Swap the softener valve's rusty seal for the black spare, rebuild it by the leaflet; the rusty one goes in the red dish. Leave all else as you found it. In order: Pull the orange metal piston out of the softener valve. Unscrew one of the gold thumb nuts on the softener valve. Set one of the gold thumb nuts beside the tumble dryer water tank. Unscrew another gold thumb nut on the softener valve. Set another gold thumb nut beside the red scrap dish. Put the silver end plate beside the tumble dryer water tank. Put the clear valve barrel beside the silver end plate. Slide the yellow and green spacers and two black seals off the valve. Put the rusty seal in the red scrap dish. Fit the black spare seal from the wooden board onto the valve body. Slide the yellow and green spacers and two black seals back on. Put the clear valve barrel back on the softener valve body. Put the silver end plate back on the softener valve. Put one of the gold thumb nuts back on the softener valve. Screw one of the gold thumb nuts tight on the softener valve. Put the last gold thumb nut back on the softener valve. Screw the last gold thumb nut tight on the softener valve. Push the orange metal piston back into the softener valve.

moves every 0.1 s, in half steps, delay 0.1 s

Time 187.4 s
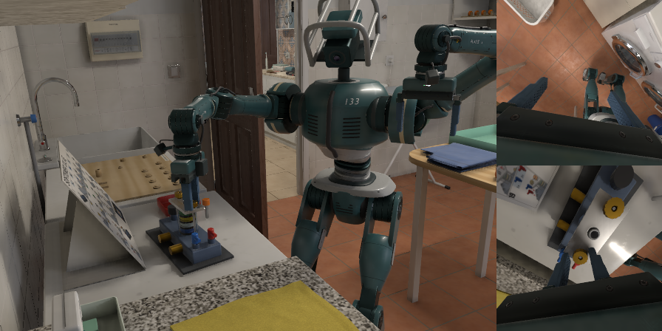C518 R460606506500600500515500599034e475553580 L605564509500600501415500552110e673522540

R500500502500380500500
R500502500500380500500
R500500500500380500500
R500500500500382500500
R500500500500382500500
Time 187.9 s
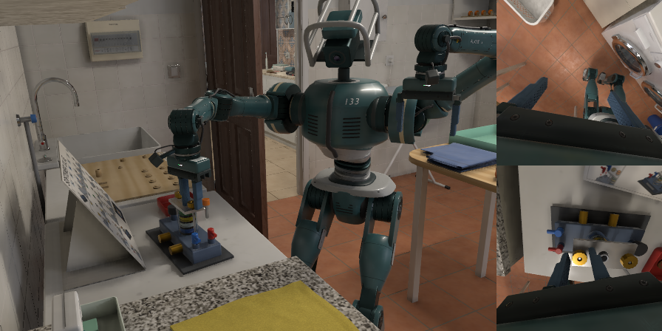C518 R461606506500600500417500556034e475555580 L605564509500600501415500552110e673522540

R500500500500380502500
R500500500500380500500
R500500500500380500500
R500500500500380500500
R500500500500382500500
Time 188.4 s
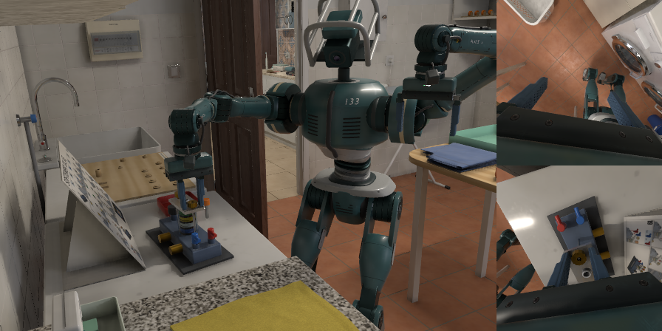C518 R462606506499600500414499450034e474556580 L605564509500600501415500552110e673522540

R500500500500382500500
R500500500500380500500
R500500500500380500500
R500502500500382500500e500498500
R500502500500382500500
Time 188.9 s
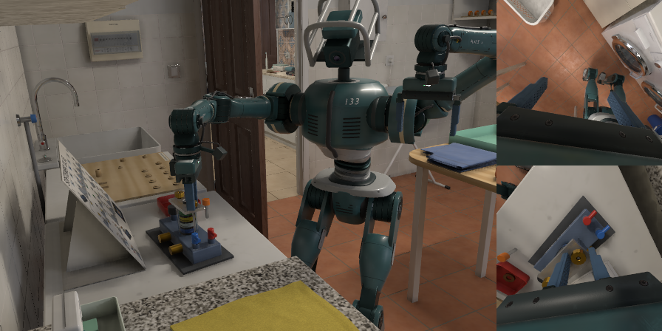C518 R461606507500600499508499400034e474557580 L605564509500600501415500552110e673522540

R500500500500380500500
R500500500500388500500
R500500500500430500500
R500500502502476500500
hold
